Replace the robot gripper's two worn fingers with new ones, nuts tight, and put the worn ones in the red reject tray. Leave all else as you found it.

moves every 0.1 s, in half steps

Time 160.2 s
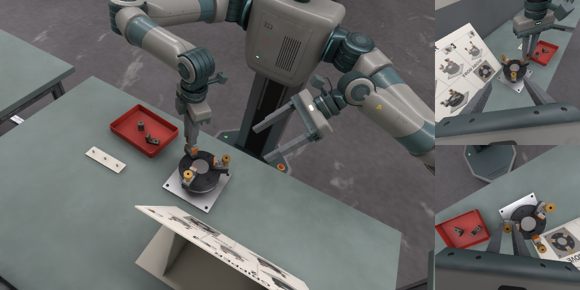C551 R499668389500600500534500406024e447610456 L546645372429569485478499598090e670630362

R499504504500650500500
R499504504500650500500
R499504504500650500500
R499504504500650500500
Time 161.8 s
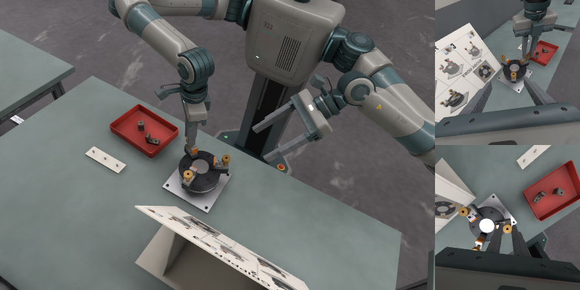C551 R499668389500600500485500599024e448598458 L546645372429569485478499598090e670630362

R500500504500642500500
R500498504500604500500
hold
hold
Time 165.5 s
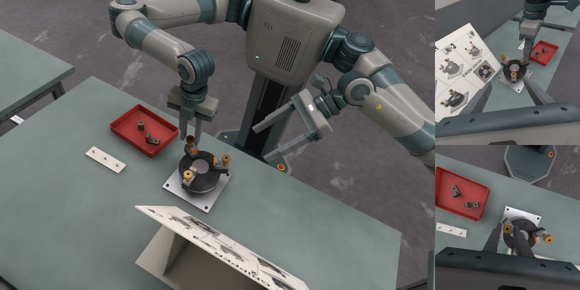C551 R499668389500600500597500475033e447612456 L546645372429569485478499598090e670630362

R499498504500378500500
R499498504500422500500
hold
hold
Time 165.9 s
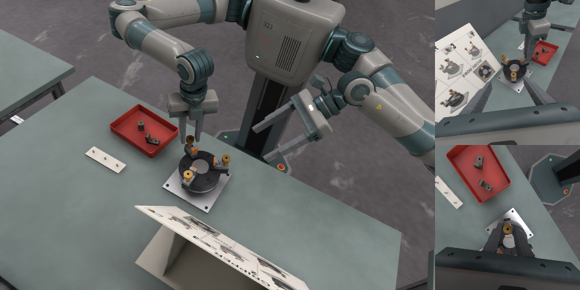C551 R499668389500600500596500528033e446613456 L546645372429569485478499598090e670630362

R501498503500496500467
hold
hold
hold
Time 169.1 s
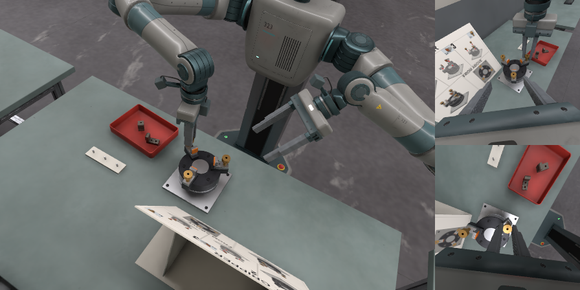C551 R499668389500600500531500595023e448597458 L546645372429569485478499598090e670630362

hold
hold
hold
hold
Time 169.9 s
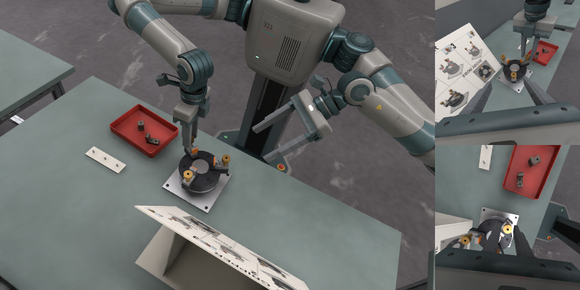C551 R499669389500600500540500591033e448596458 L546646372429569485478499598090e670630362

R500496504500492500500
R500496504500454500500
R499498502499408502500
R499498502499374502500
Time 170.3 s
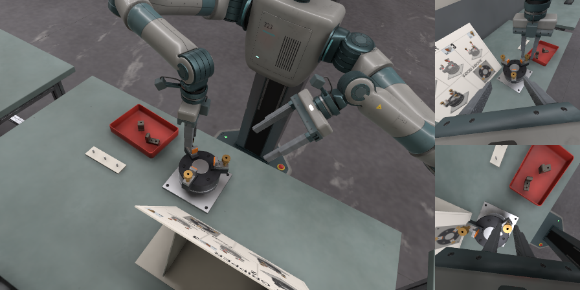C551 R499668389500600500511500599033e448597458 L546645372429569485478499598090e670630362

R499500504499360502500
R500498504500354500500e497520497
R499498504500352500500
R499498502500352500500
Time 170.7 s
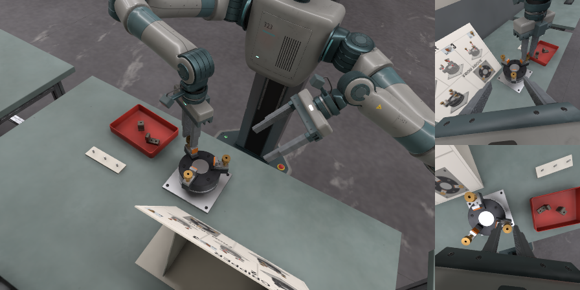C551 R499668389500600500435500576033e447600458 L546645372429569485478499598090e670630362

R499498502500352500500
R499498502500352500500
R499498502500352500500
R500500504500352500500
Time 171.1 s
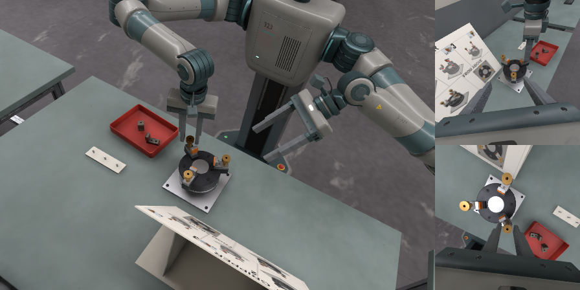C551 R499668389500600500400500503033e447604457 L546645372429569485478499598090e670630362

R500500504500352500500e499516497
R500498504498352499500
R499498502498354499500
R499498502500354500500
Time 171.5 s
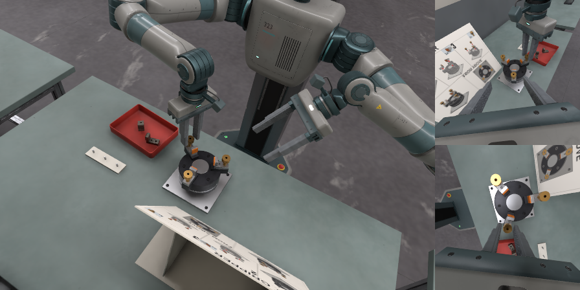C551 R499668389500600500430500428033e447606457 L546645372429569485478499598090e670630362

R499498502499352502500
R499498502499352502500
R499498502500352500500
R500500504500352500500e501512496
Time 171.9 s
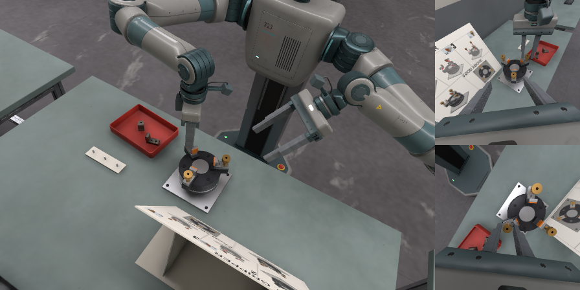C551 R499668389500600500506500400033e447609456 L546645372429569485478499598090e670630362

R499500504500352500500
R499498504500352500500
R499498504500352500500
R499498502500352500500
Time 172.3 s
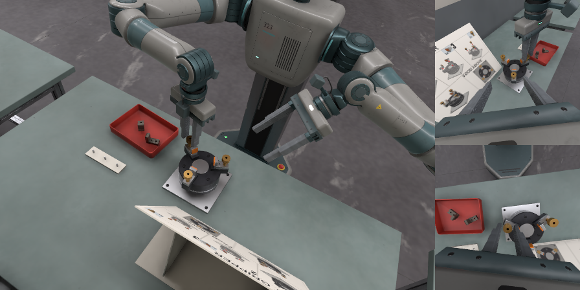C551 R499668389500600500578500438033e446611456 L546645372429569485478499598090e670630362

R501498503499352502500
R501498503499352502500
R500498504499360502500
R499498504500398500500
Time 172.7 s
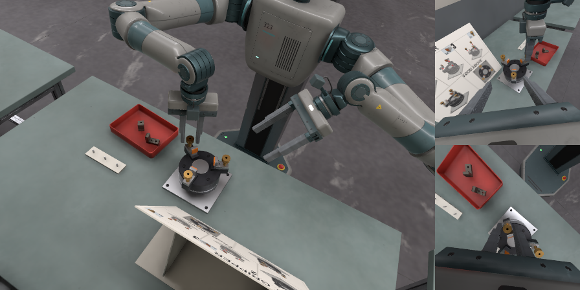C551 R499668389500600500599500514033e447613456 L546645372429569485478499598090e670630362

hold
hold
R499498502500494500467
hold
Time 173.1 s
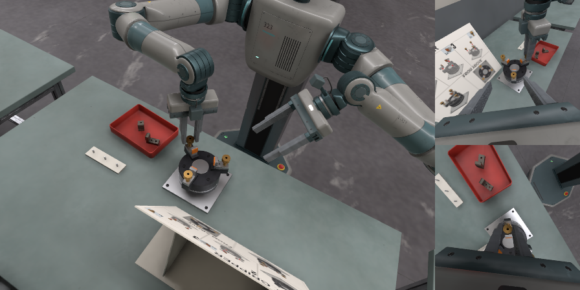C551 R499668389500600500596500529024e447614456 L546645372429569485478499598090e670630362

hold
hold
R499498502500508500500e499492502
R499498502500546500500
R499500502500592500500
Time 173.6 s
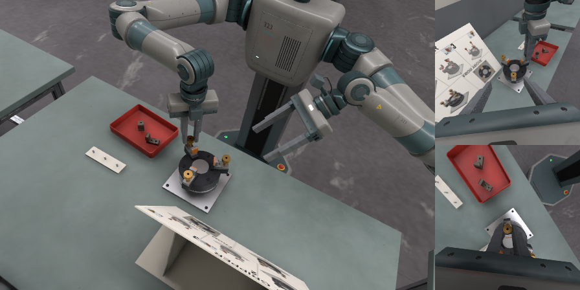C551 R499668389500600500597500523024e447613456 L546645372429569485478499598090e670630362

R499500502500626500500
R499500502500640500500
R499500502500644500500
R499500502500646500500
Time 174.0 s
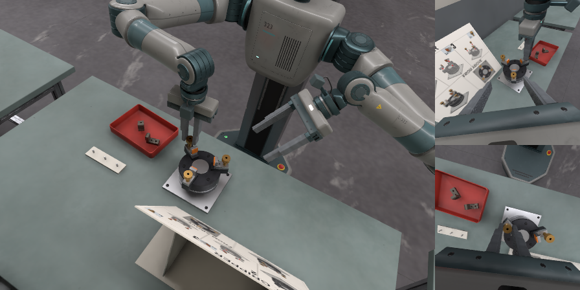C551 R499668389500600500588500452024e447612456 L546645372429569485478499598090e670630362

R499500502500648500500
R499500502500648500500
R499500502500648500500e502484501
R499500502500648500500
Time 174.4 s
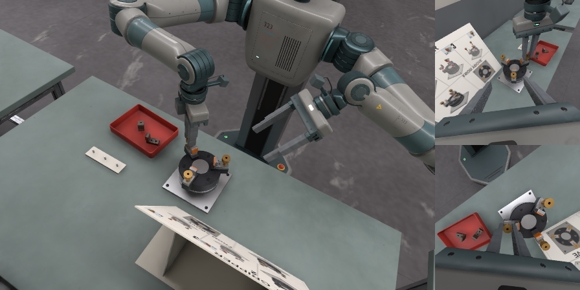C551 R499668389500600500523500403024e447610456 L546645372429569485478499598090e670630362

R499500502500648500500
R499500502500648500500
R499500502500648500500
R499500502500648500500
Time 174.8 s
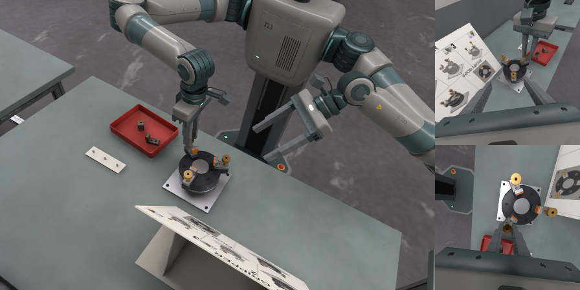C551 R499668389500600500444500417024e447607457 L546645372429569485478499598090e670630362

R499500502500648500500
R499500502500648500500e501484503
R499500504500648500500
R499500504500648500500
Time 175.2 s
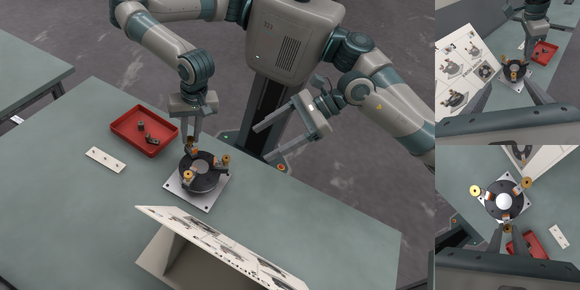C551 R499668389500600500401500486024e447605457 L546645372429569485478499598090e670630362

R499500502498648499500
R499500502498648499500
R499500502498648499500
R499500502500648500500e504480501
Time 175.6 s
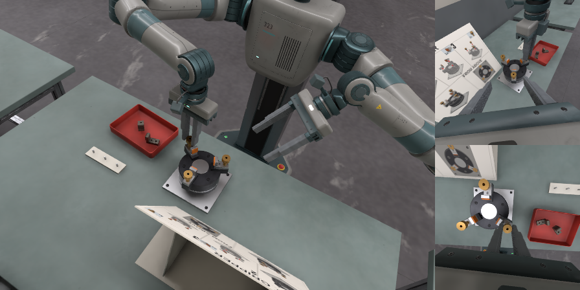C551 R499668389500600500423500564024e447602457 L546645372429569485478499598090e670630362

R499500502500648500500
R499500502500648500500
R499500502498648499500
R499500502498640499500
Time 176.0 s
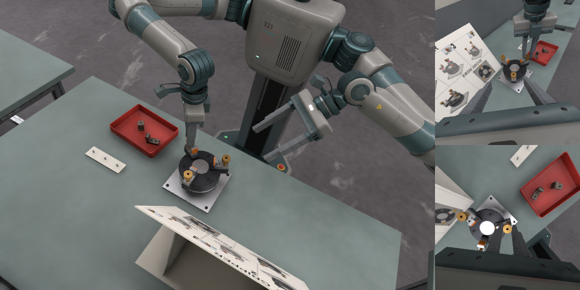C551 R499668389500600500496500600024e448598458 L546645372429569485478499598090e670630362

R499500502498602499500
R499500502498558499500
hold
hold
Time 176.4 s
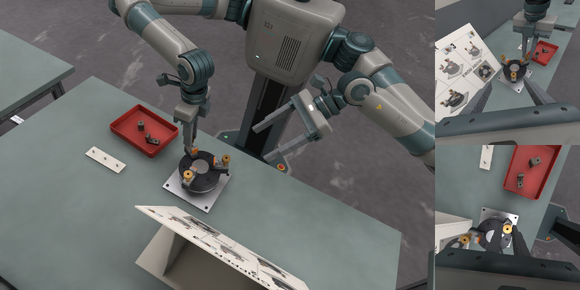C551 R499668389500600500540500592024e448597458 L546645372429569485478499598090e670630362

hold
hold
R499500502500498500510
R499500502500498500509
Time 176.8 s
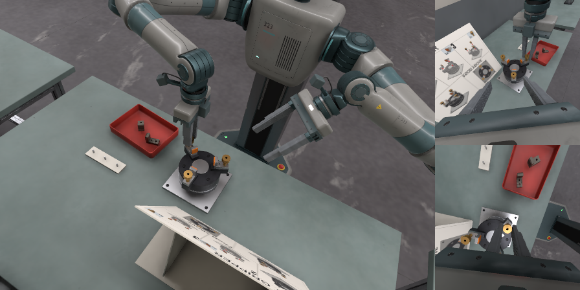C551 R499669389500600500541500591033e448597458 L546645372429569485478499598090e670630362

hold
hold
R500496504498476499500
R500498504498432499500
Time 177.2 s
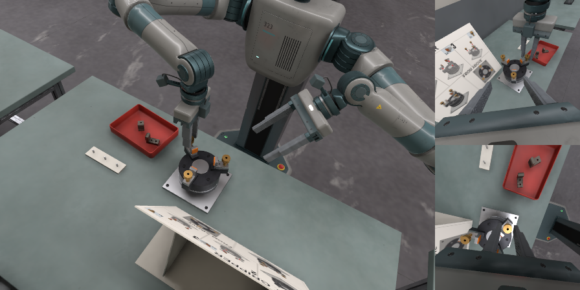C551 R499669389500600500538500593033e448597458 L546645372429569485478499598090e670630362

R499498504500390500500
R499498502500364500500e500516496
R499498502500356500500
R499498502500354500500
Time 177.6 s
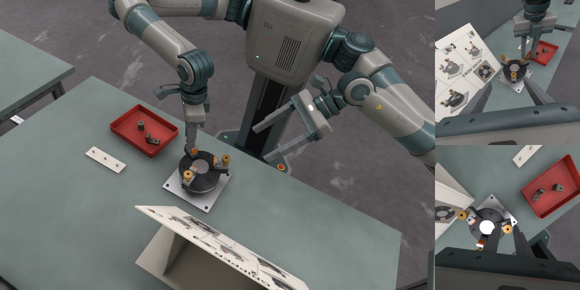C551 R499669389500600500472500596033e448599458 L546646372429569485478499598090e670630362

R500498504500352500500
R499498502498352499500
R499498504498352499500
R499498504498352499500
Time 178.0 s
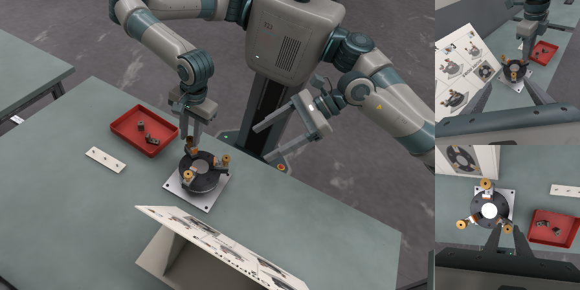C551 R499668389500600500410500544033e447603457 L546645372429569485478499598090e670630362

R499498504500352500500
R499498502499352502500
R499498502499352502500e502514494
R501500503500352500500
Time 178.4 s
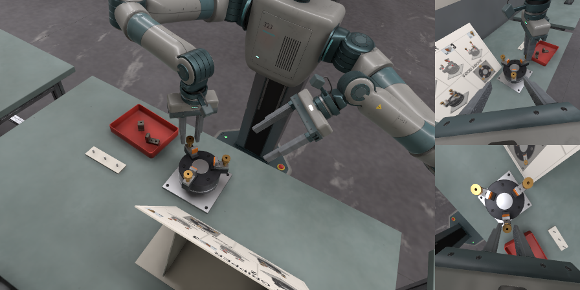C551 R499668389500600500407500463033e447606457 L546645372429569485478499598090e670630362

R501500503500352500500
R501498503500352500500
R499498502500352500500
R499498502500352500500
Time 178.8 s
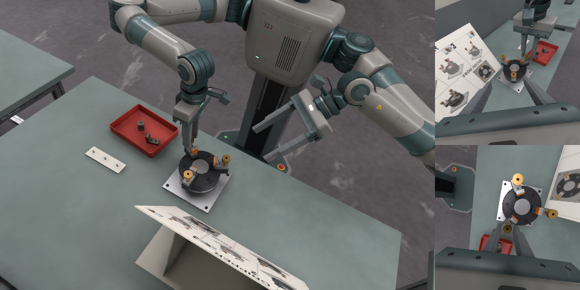C551 R499668389500600500465500406033e447609456 L546645372429569485478499598090e670630362

R499500504500352500500e501510496
R499500504500352500500
R499498504500352500500
R500498504500354500500
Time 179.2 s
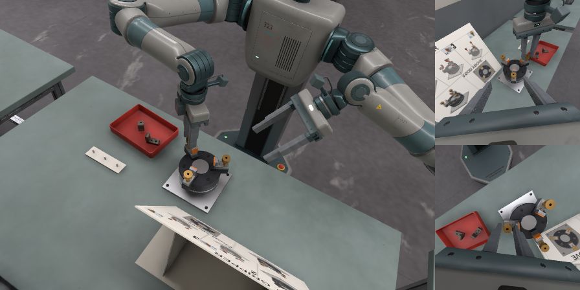C551 R499669389500600500546500411033e446610456 L546645372429569485478499598090e670630362

R499498502500354500500
R499498502500352500500
R499498502499352502500
R500498504499352502500
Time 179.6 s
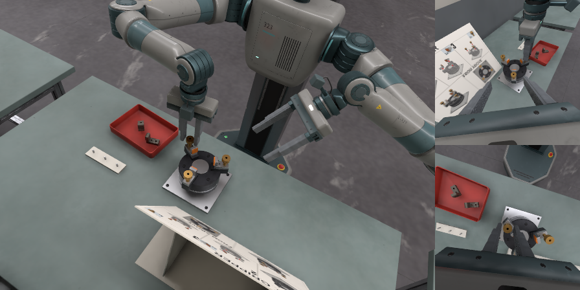C551 R499669389500600500597500475033e447613456 L546645372429569485478499598090e670630362

R500498504500378500500
R500498504500422500500
R499498502500462500500
hold
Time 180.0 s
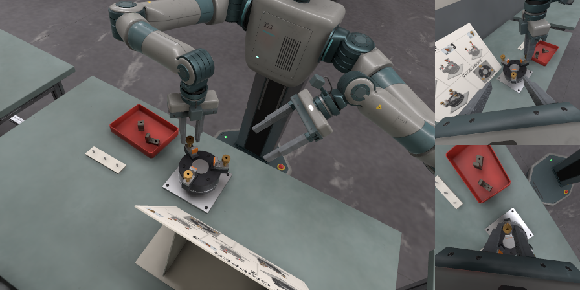C551 R499669389500600500596500528033e447614456 L546645372429569485478499598090e670630362

R499498502500496500467
hold
hold
hold
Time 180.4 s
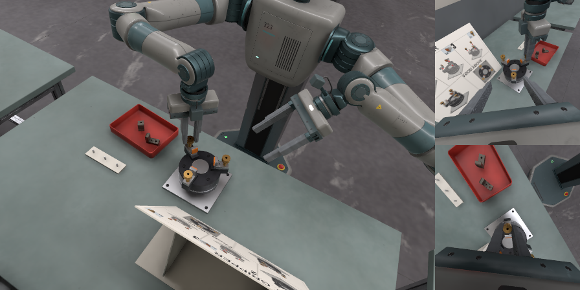C551 R499669389500600500596500530024e447614455 L546645372429569485478499598090e670630362

R499498504500526500500e499492502
R499498504500570500500
R499498504500612500500
R499498504500634500500
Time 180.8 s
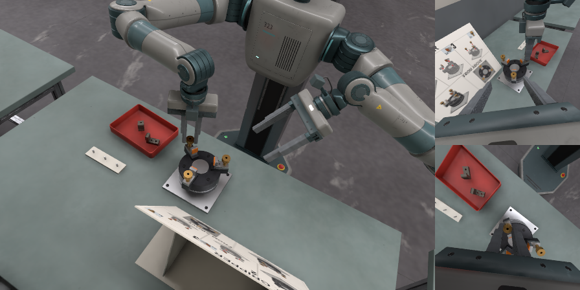C551 R499669389500600500600500490024e447613456 L546645372429569485478499598090e670630362

R499498504500644500500
R499498504500646500500
R499498504500648500500
R499500502500648500500
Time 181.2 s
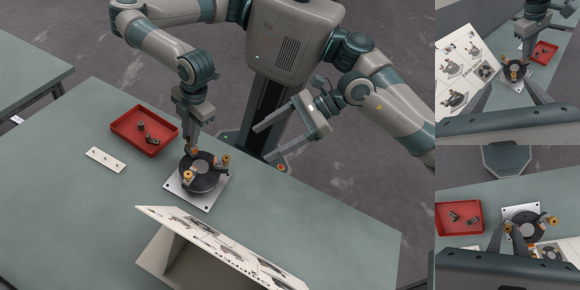C551 R499669389500600500561500420024e447611456 L546645372429569485478499598090e670630362

R499500502500648500500e503488499
R499500502500648500500
R499500502500648500500
R499500502500648500500
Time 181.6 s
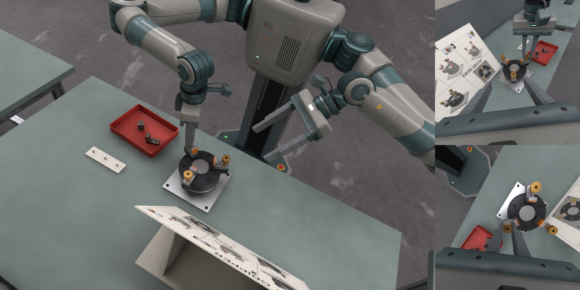C551 R499669389500600500482500402024e447609456 L546645372429569485478499598090e670630362

R499500502500648500500
R499500502500648500500
R499500502500648500500e501484503
R499500502500648500500
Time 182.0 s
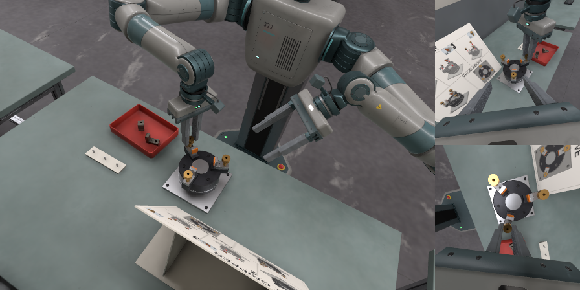C551 R499669389500600500415500448024e447607457 L546645372429569485478499598090e670630362

R499500502500648500500
R499500502500648500500
R499500502500648500500
R499500502500648500500
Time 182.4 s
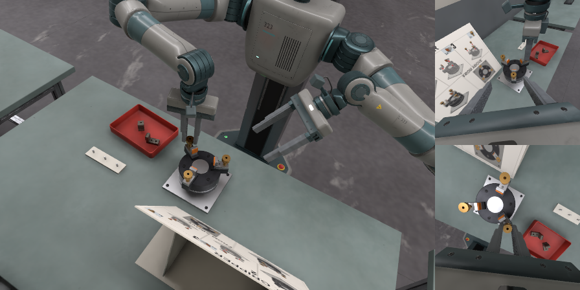C551 R499669389500600500404500528024e447604457 L546645372429569485478499598090e670630362

R499500502500648500500e504480501
R499500502500648500500
R499500502500648500500
R499500502500648500500
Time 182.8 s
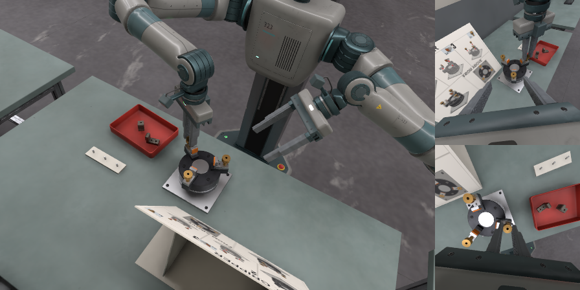C551 R499669389500600500456500590024e447601457 L546645372429569485478499598090e670630362

R499500502500648500500
R499500502500648500500
R499500502500624500500
R499500502500578500500
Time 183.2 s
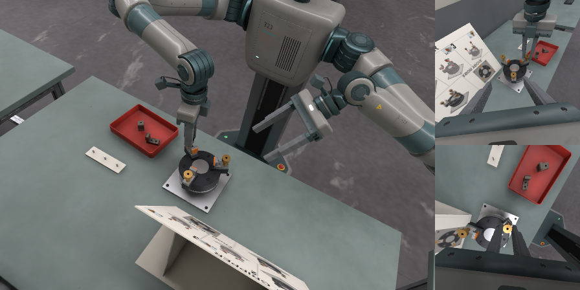C551 R499669389500600500531500595024e448598458 L546645372429569485478499598090e670630362

hold
R499500504500512500500
hold
hold
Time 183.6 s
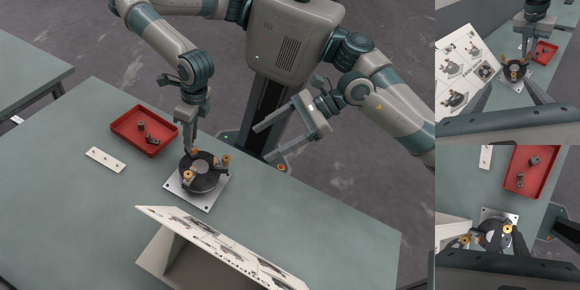C551 R499669389500600500540500592024e448597458 L546645372429569485478499598090e670630362

hold
R499500504500500500510
R499500502500500500509
hold
hold
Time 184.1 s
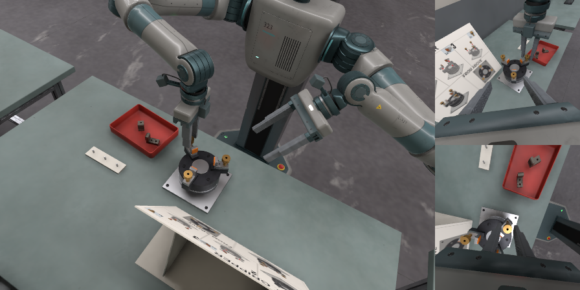C551 R499669389500600500540500592034e448597458 L546645372429569485478499598090e670630362

R500498504500492500500
R499498504500454500500
R499498504500410500500
R499498502498376499500
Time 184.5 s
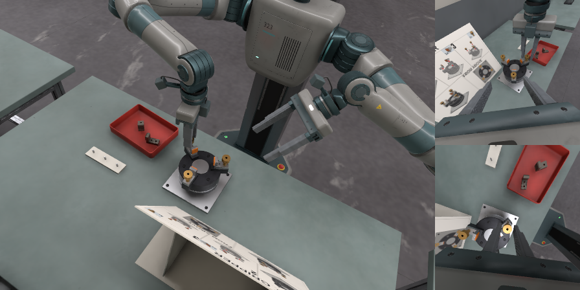C551 R499669389500600500520500598033e448598458 L546645372429569485478499598090e670630362

R501498503498362499500e497518497
R499498502498356499500
R499496504499354502500
R499498504499352502500
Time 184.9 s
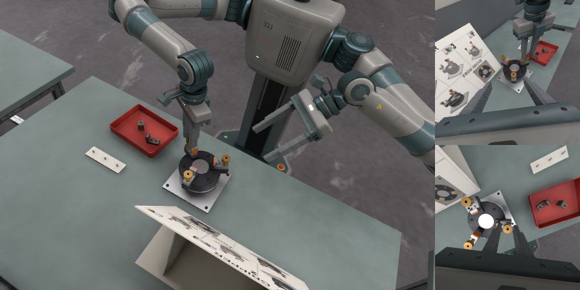C551 R499669389500600500445500583033e447601458 L546645372429569485478499598090e670630362

R499498502499352502500
R501498503500354500500
R499498502500354500500
R499498502500354500500
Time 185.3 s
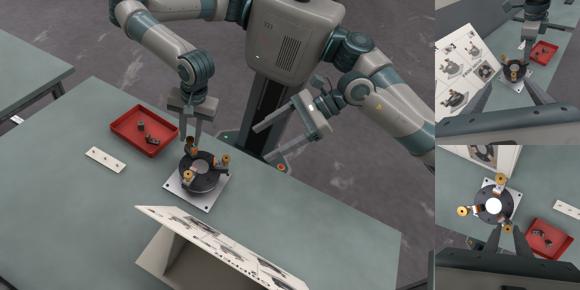C551 R499669389500600500401500515033e447605457 L546645372429569485478499598090e670630362

R499498504500354500500e498514499
R500500504500354500500
R500498504500352500500
R501498503500352500500
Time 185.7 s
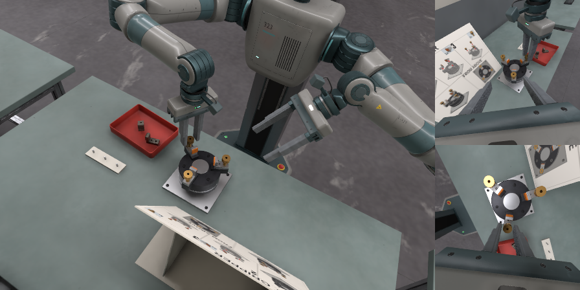C551 R499669389500600500422500438033e447607457 L546645372429569485478499598090e670630362

R499498502500352500500
R499498502500354500500
R499498502500354500500
R499500504500354500500e501512496
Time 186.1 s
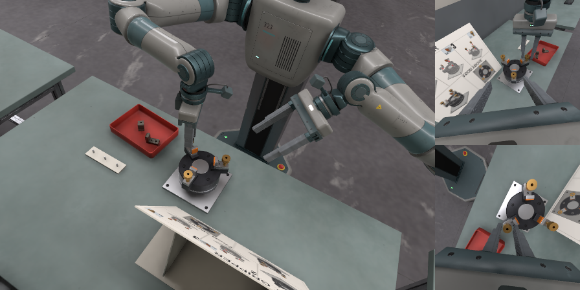C551 R499669389500600500493500400033e447610456 L546645372429569485478499598090e670630362

R499498504500354500500
R499498502500354500500
R499498502500354500500
R501500503500352500500
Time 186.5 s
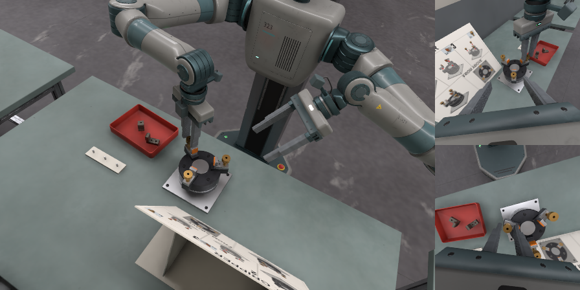C551 R499669389500600500569500427033e447611456 L546645372429569485478499598090e670630362

R499500504499360502500
R500498504499398502500
hold
R501498503500478500500
